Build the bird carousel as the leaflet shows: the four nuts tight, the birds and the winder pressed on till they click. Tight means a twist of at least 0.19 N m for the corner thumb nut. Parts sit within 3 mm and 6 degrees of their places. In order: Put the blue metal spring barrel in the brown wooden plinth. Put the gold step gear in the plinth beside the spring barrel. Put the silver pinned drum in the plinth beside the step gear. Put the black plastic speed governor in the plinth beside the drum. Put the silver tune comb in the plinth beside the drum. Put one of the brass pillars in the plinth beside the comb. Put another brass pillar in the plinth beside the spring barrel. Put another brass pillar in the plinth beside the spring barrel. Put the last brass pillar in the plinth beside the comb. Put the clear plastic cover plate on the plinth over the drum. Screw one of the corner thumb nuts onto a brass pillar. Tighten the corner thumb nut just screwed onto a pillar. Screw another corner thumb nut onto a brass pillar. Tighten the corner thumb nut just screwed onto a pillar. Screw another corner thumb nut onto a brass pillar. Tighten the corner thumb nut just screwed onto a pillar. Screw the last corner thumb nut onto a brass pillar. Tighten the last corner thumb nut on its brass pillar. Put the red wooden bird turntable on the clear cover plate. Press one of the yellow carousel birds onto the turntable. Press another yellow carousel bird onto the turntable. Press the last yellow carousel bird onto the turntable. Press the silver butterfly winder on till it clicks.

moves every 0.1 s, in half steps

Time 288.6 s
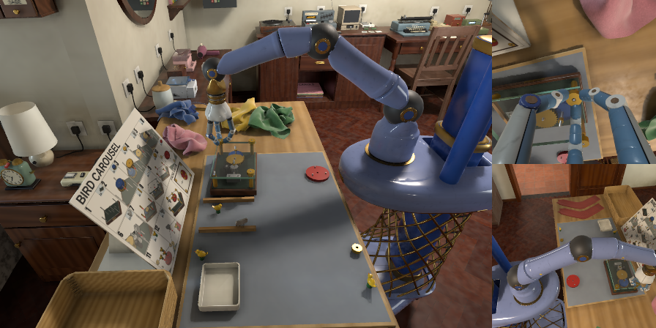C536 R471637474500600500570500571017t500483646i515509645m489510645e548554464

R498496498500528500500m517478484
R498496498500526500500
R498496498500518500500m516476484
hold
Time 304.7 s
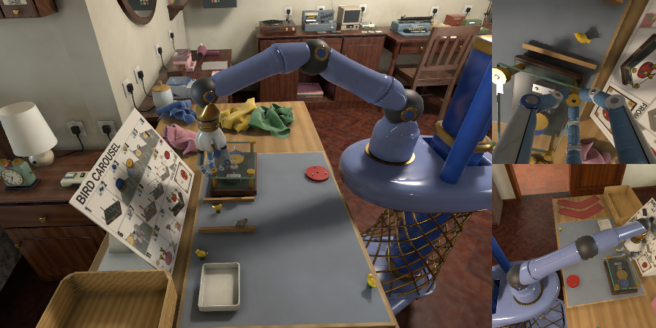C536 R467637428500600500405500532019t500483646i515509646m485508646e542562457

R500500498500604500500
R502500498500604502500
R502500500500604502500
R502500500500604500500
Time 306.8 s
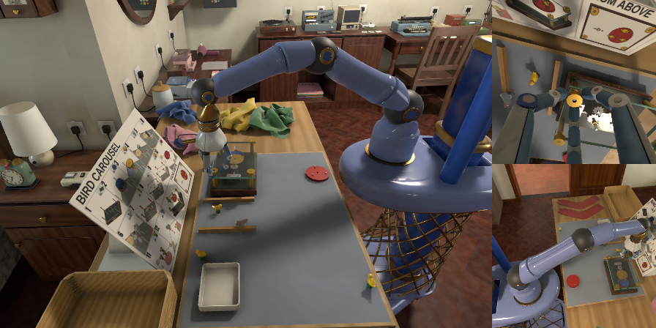C536 R468637428500600500519500598028t500478646i520511646m482511646e545559450

R500500500500396500500t500496500i503501500
R500500500500396500500m498501501e494506523
R500500500500392500500
R498498502498392500500
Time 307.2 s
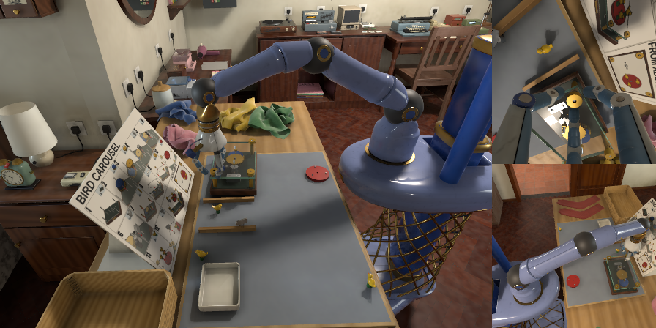C536 R468637428500600500443500582034t500475646i522512647m479512647e543560454

R500498500500394500500m499500500
R500498500500394500500
R502500502500394500500
R502500502500394500500
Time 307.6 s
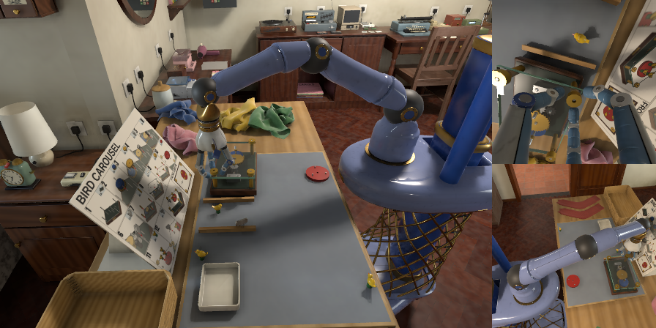C536 R468637428499600500401499515034t500475646i522512647m478512647e543561457

R500500500500394500500e494512515
R500500500500394500500
R500500500500394500500
R500500500502394500500
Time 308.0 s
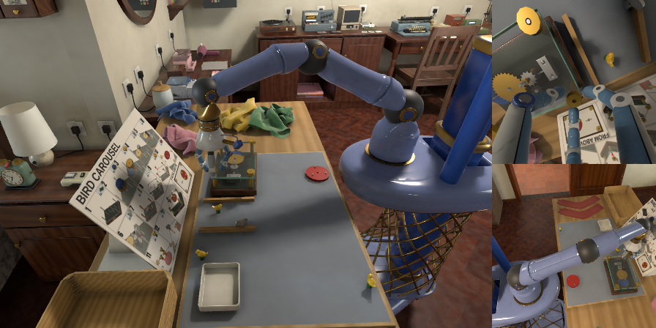C536 R468637428499600500420499440034t500475646i522512647m478512647e542563461

R500500498502394500500e492516511
R500498500500394500500
R500498502500394500500
R502498500500392500500
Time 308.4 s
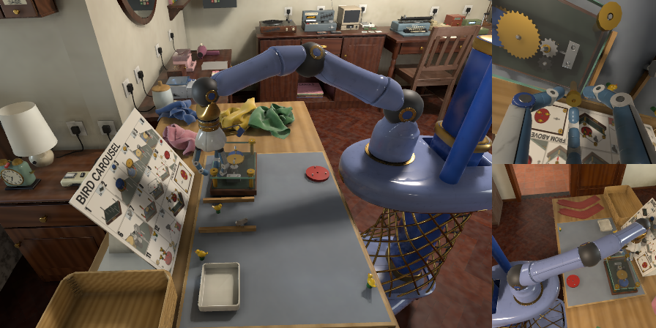C536 R468636428499600500488500401034t500475646i522512647m478512647e541566463

R500500500500394500500
R500500500500394500500
R500500500502394500500e495514509
R500498500502394500500
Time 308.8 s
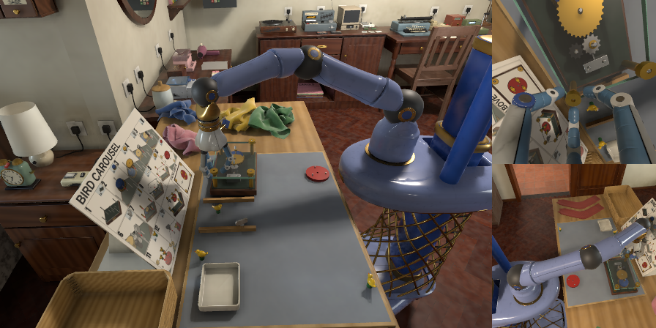C536 R468636428500600500563500422034t500475646i522512647m478512647e540568465

R500500500500394500500
R500500500500394500500
R500500500500400500500t500502500i497499500m503499500e496514511
R500500500500436500500t500504500i496498500m504498500
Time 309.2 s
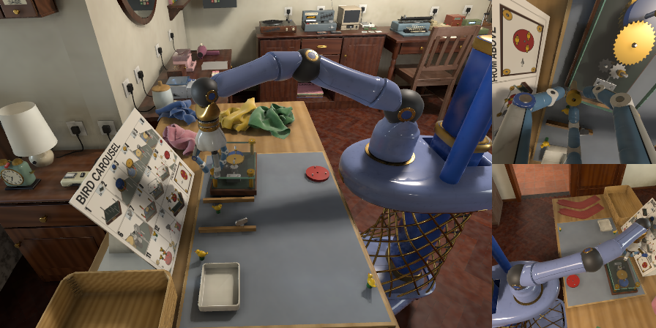C536 R468636428500600500599500486032t500476646i521512647m479512647e539571467

R500500500500476500500t500504500i496498500m504498500
R500500500t500504500i496498500m504497500
Rt500504500i496498500m504497500
R500500502500500500500t500504500i496498500m504497500
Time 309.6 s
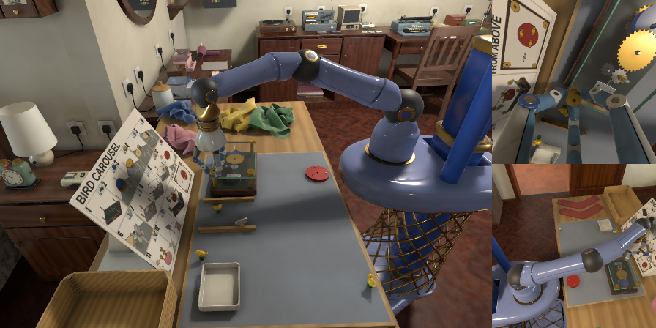C536 R468636428500600500600500491022t500481646i517509647m484509647e539571467

Rt500502500i495498500m505498500
R500500500500508500500t500502499i497498498m504498498
R500500500500544500500t500506497i492495495m509496495
R500500500500584500500t500510495i487493492m513493492
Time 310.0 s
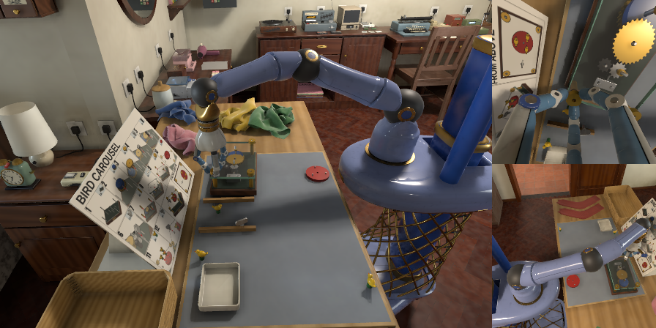C536 R468637428500600500595500469019t500482646i516508646m485509646e539571467

R500500502500604500500t500511495i486493492m513492492
R500498502500608500500i486493493
R502498500500606500500e503492495
R502498500500608500500m513493493
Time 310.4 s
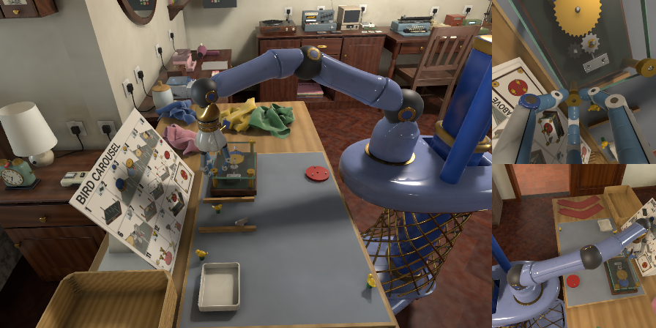C536 R468637428500600500543500410018t500482646i515508646m485508646e540568465

R502498502500606500500
R502498500500608500500
R502498500500606500500
R502498500500606500500
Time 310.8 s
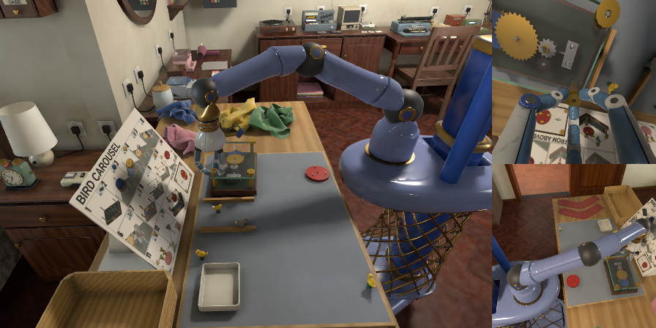C536 R467637428500600500465500406018t500482646i515509646m485508646e541566463

R502498500500608500500e503494491
R502500500500608500500
R502500500500606500500
R502498500500606500500
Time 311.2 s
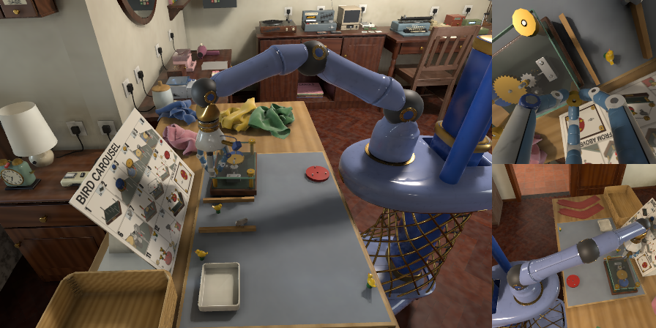C536 R467637428500600501408500461018t500483646i515509646m485508646e542564460

R502498500498606500500
R502498500498606500500
R502498498500606500500
R500498498500608500500e502496488
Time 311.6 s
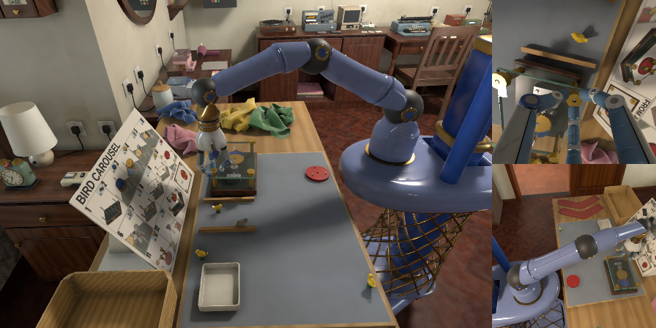C536 R467637428500600500408500539018t500483646i515509646m485508646e543562457

R500498500500608500500
R500498500500606500500
R500498498500608500500
R500498498500606500500
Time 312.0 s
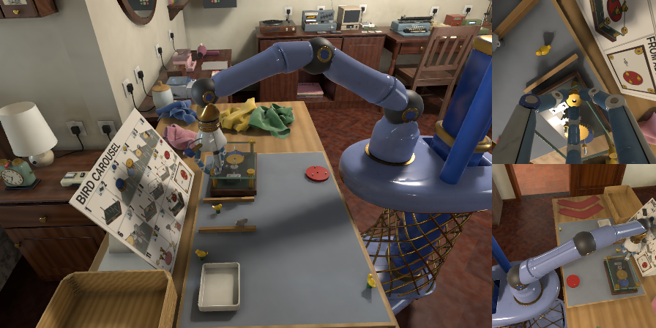C536 R468637428500600500465500594018t500483646i515509646m485508646e544561454

R500498500500606500500
R500498500500606502500e502492489
R498498500500606500500
R498498500500606500500
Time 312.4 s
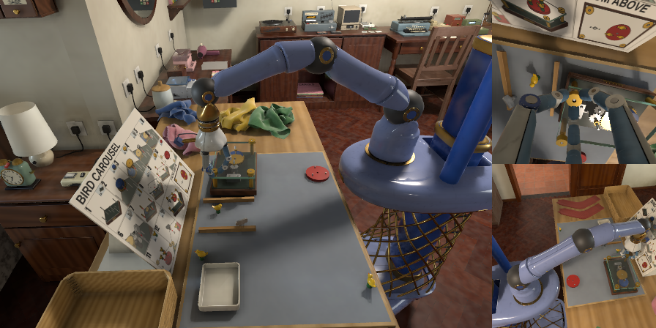C536 R468637428500600500543500590018t500483646i515509646m485508646e544559451

R498498500500608500500
R500498502500600500500
R500498502500562500500
hold
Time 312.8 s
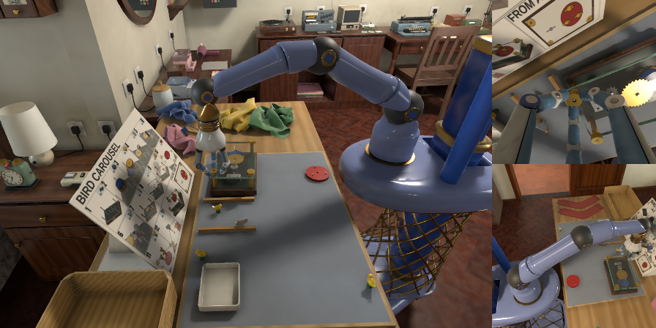C536 R468637428500600499585500552018t500483646i515509646m485508646e545559447

Rt500507497i489493494m511494495
R498498502502500500500t500506498i491494496m509495496
hold
Rt500507497i491494495m510495495
Rt500505498i492495496m509496496
R500500500500498500500t500502499i497498499m503498499
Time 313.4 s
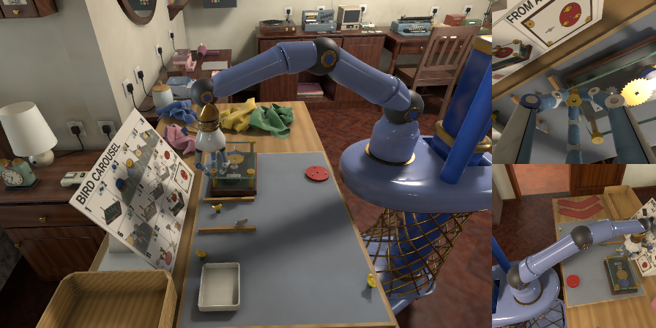C536 R468637428500600500585500552019t500482646i515509646m485508647e545559447

R500500500500494500500t500499500i501500500m499500500
R500500500500490500500t500499500i501501500m499501500
R500500500500480500500t500498500i502501500m498501500
R500500500500448500500t500497500i502501500m498501500
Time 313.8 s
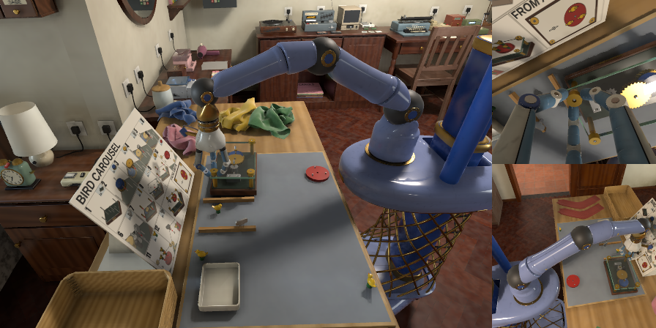C536 R468637428500600500581500559023t500481646i517510647m483509647e545559447

R500500502500414500500t500495500i505502500m495503500
R500500502500398500500e496504523
R502500500500396500500t500497500
R500500500500398500500m499501500
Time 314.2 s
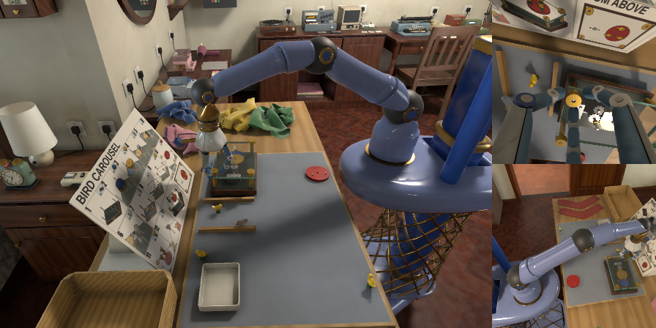C536 R468637428500600500523500597033t500476646i521512647m478512647e544559451

R500500500500396500500
R500500500500398500500
R500498500500396498500
R502500500500394498500
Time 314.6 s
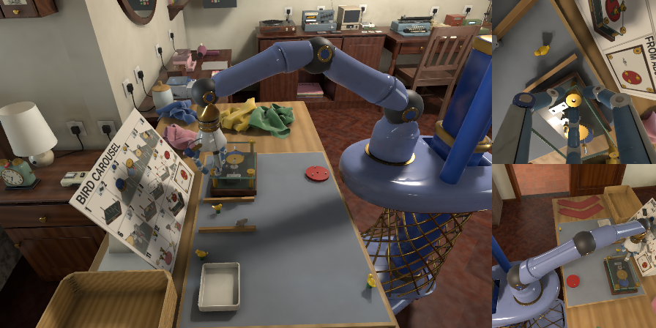C536 R468637428500600500448500585034t500475646i522512647m478512647e544561454

R500500500500396500500e495508521
R500500500500398500500
R500500500500396500500
R502498500500396500500
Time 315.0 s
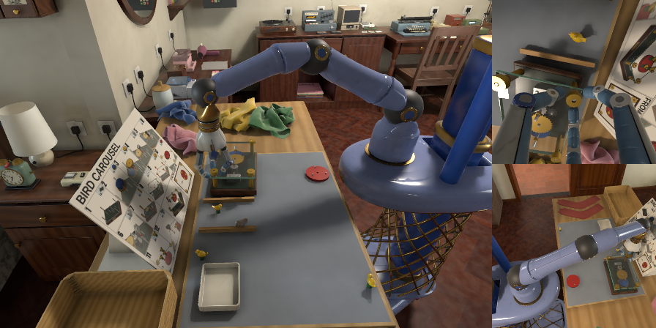C536 R467637428500600500403500523034t500475646i522512647m478512647e543562458

R502498500500398500500
R500500500500398498500
R498500498500396498500
R500500500500396500500e493514517
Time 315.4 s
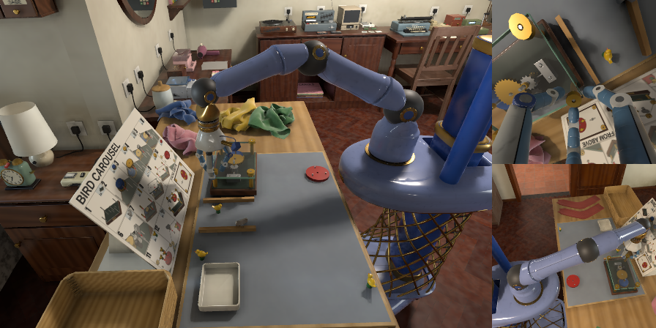C536 R467637428500600500415500448034t500475646i522512647m478512647e542564460

R500500500500396500500
R500500502500398500500
R500500500500396500500
R502498500500396500500
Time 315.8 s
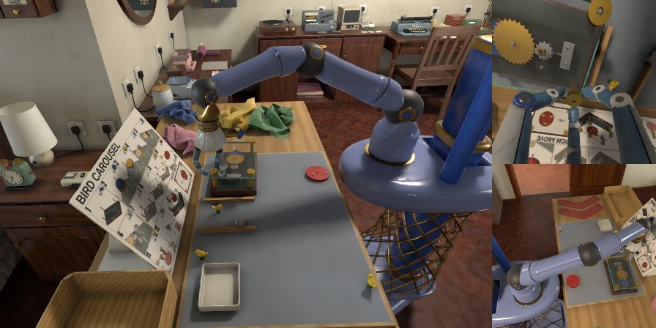C536 R468637428500600500477500403034t500475646i522512647m478512647e541566463

R500500500500396500500
R500500500500396500500
R500500500500394500500e496514513
R500500502500396500500
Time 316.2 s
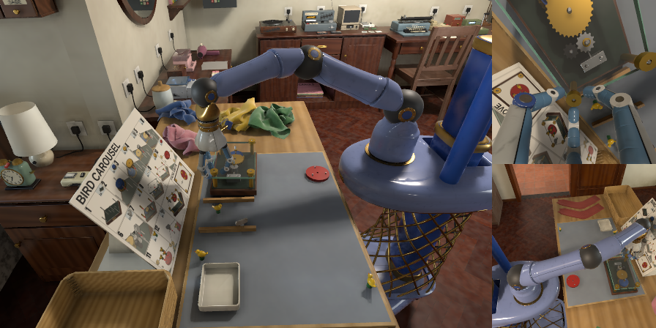C536 R468637428500600500553500415034t500475646i522512647m478512647e540569465

R500500502500398500500
R500498500500396502500
R500500500500404502500t500502500i497499500m503499500
R500500500500438500500t500505500i495497500m505497500e495512507
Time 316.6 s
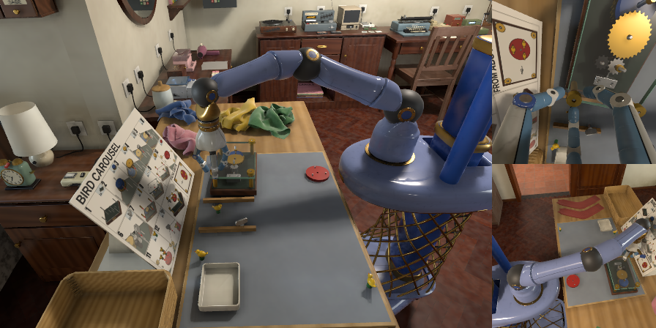C536 R468637428500600500597500475033t500476646i521512647m479512647e539570467

R500500500500474500500m505497500
Rt500505500i495497500m505497500
Rt500505500i495497499m505497499
Rt500505500i495497499m501500499
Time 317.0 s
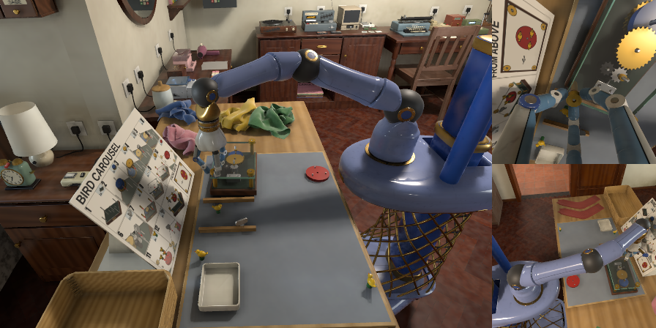C536 R468637428500600500599500486022t500481647i516509647m483509647e539571468

Rt500502499i497498498m504498498
R500500500500508500500t500505497i492495496m510495495
R500500500500544500500t500507496i490494494m513493494
R500498500500584500500m511494495
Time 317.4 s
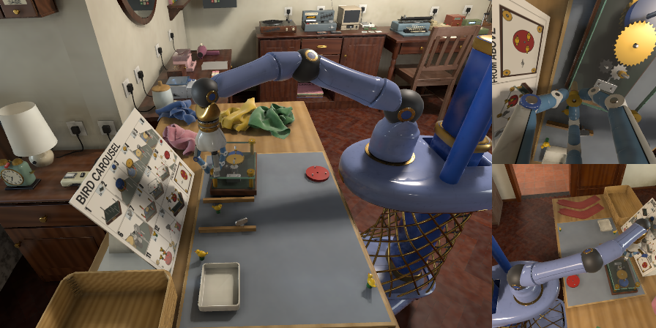C536 R468637428500600500596500473019t500482646i516508647m485509646e539571467

R500498500500604500500i488495495m511493495
R500498500500608500500t500508496i487495494m512493494
R500498500500606500500t500509496i485494493m513492493e503494493
R500498500500606500500t500510496m513492493
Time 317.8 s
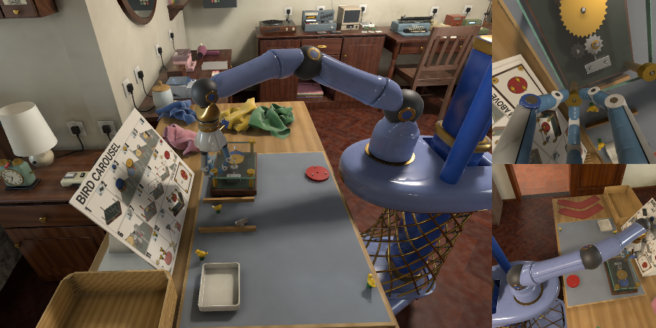C536 R468637428500600500548501412019t500483646i516508647m485509646e540569465

R500498500498606500500
R500500500500606500500
R502500500500606500500t500510495i485493492
R502500500500606500500
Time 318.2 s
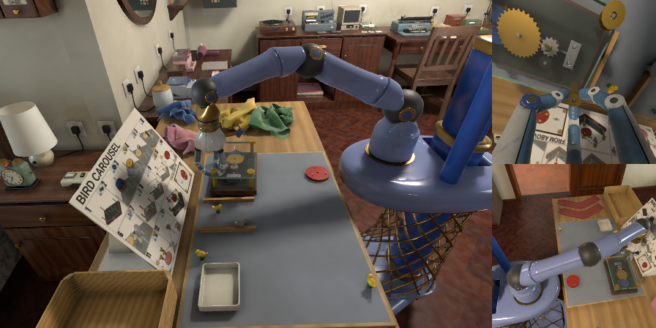C536 R467637428500600500470500405018t500483646i515508646m485508646e541566463

R500500500500604500500e503494491
R500500498500604500500
R500498500498606500500
R500498500498606500500
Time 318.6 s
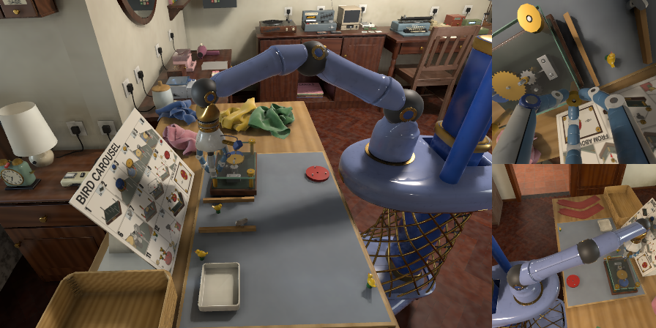C536 R467637428500600500411500455018t500483646i515508646m485508646e542564460

R500498500500608500500
R500500500500608500500
R500500500500606500500e503496491
R500500500500606500500
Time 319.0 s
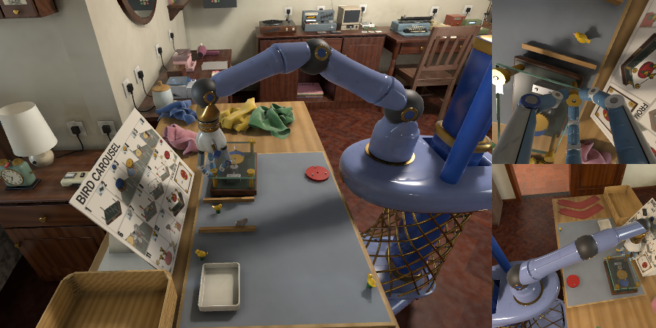C536 R467637428500600500406500533018t500483646i515508646m485508646e543562457

R500500500500606500500
R500498500500606500500
R500500500500606500500
R500500500500604500500
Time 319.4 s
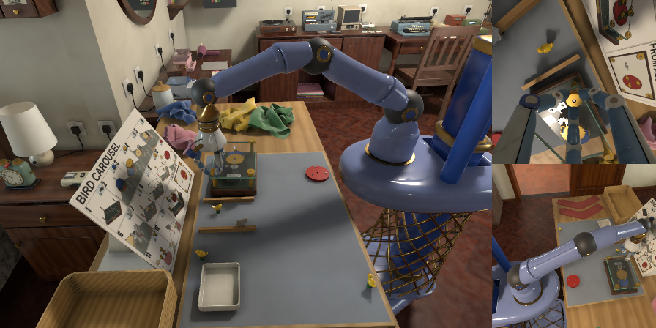C536 R468637428500600500458500591018t500483646i515508646m485508646e543561454

R500498500500606502500
R500498500500608502500e504492489
R500500500500608500500
R500500500500606500500
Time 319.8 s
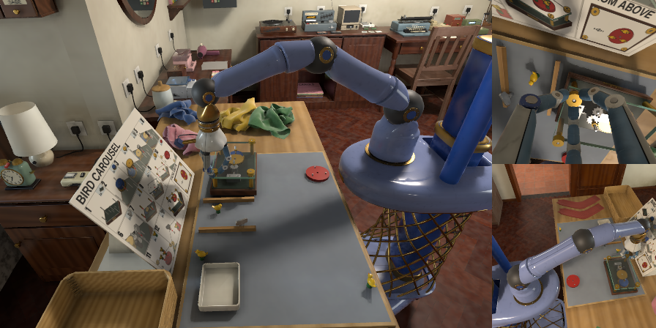C536 R468637428500600500537500593018t500483646i515508646m485508646e544559451

R500500500500606500500
R500500500500600500500
R500498500500562500500
R500498500500522500500
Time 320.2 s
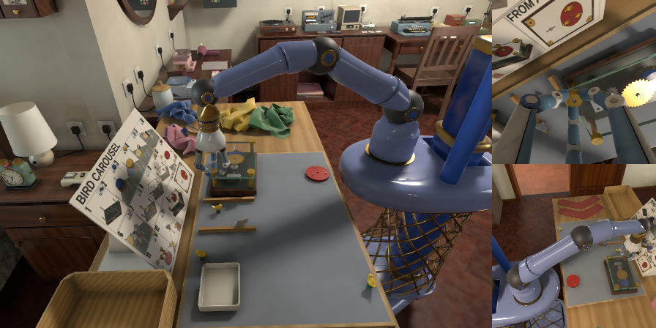C536 R468637428500600500586500551018t500483646i515508646m485508646e545559447

Rt500508496i488495494m511495494
Rt500506497i490496495m509496496
Rt500505498i492497497m507497497
R500500502500498500500t500502499i497499499m503499499
R500500502500494500500t500499500i500499500m499500500
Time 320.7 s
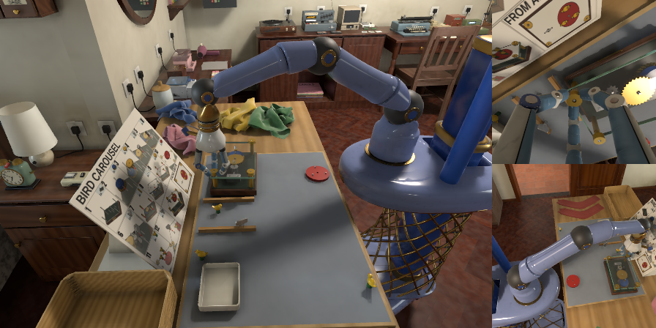C536 R468637428500600500587500550020t500482646i516509647m484508647e545559447

R500498502500490500500t500499500i501500500m499500500
R500498500500480500500t500498500i502501500m499501500
R500500500500448500500t500498500m499501500
R500500500500414500500t500495500i505503500m495504500
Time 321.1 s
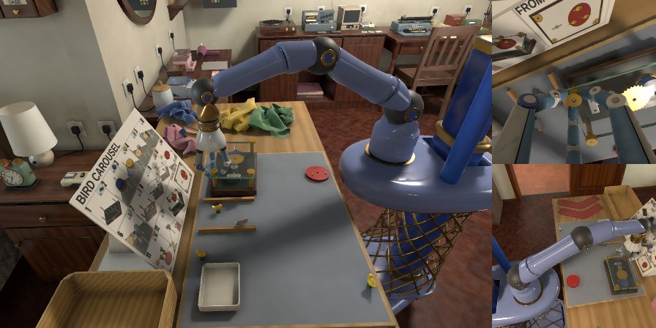C536 R468637428500600500574500567024t500480646i518510647m482509647e545559448

R500500500500400500500e495504521
R502500498500398500500m497503500
R500500500500398500500
R500500500500396500500
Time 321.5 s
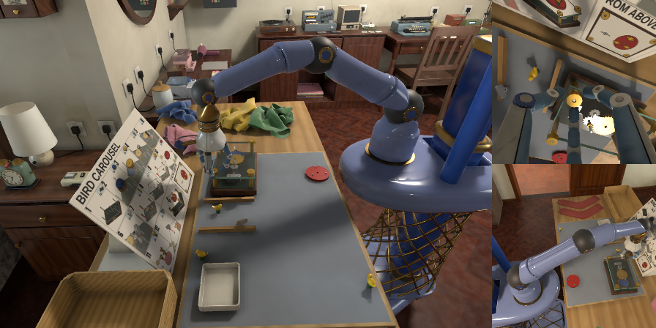C536 R468637428500600500506500600033t500476646i522512647m478512647e544560452

R500498500500396500500
R500498500500396500500
R500498500500398500500e495510519
R500500500500398500500
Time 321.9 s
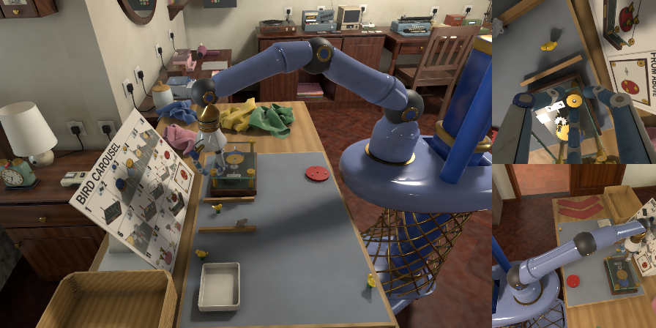C536 R467637428500600500434500575033t500476646i522512647m479513647e543561455

R500500502500396500500
R502500500500396500500
R502500500500396500500
R500500500500398500500
